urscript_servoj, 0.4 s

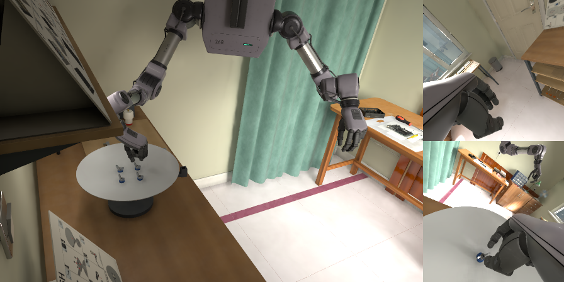R joints 29 20 75 57 -111 -93, 498 -326 184, 0 1 -100, -17 98 1, 6, tips 15 32 125, 22 62 126, 5 44 74, -11 40 66, -27 37 60. L joints -1 43 124 27 -82 33, 461 419 307, 0 0 -100, -98 -20 0, 23, tips 15 -28 124, 22 -66 125, 5 -65 125, -11 -40 66, -27 -38 60. Torso joints 630. Base. Camera 1473 -63 857, -87 1 -50, -5 99 9
servoj([0.5016, 0.3512, 1.3164, 0.9990, -1.9374, -1.6163]) # right
rq_move(239) # right
set_thumb([0.015, 0.032, 0.125]) # right
set_index([0.022, 0.062, 0.126]) # right
set_middle([0.005, 0.044, 0.074]) # right
set_ring([-0.011, 0.040, 0.066]) # right
set_little([-0.027, 0.037, 0.060]) # right
servoj([-0.0237, 0.7471, 2.1658, 0.4651, -1.4330, 0.5730]) # left
rq_move(194) # left
set_thumb([0.015, -0.028, 0.124]) # left
set_index([0.022, -0.066, 0.125]) # left
set_middle([0.005, -0.065, 0.125]) # left
set_ring([-0.011, -0.040, 0.066]) # left
set_little([-0.027, -0.038, 0.060]) # left
set_torso([0.630])
set_base([0.000, 0.000, 0.0000])

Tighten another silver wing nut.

servoj([0.3929, 0.3923, 1.4888, 1.0188, -1.7738, -1.2773]) # right
rq_move(240) # right
set_index([0.021, 0.062, 0.125]) # right
set_middle([0.005, 0.044, 0.073]) # right
set_little([-0.027, 0.037, 0.059]) # right
set_ring([-0.012, -0.040, 0.066]) # left
set_base([0.000, 0.000, 0.0001])
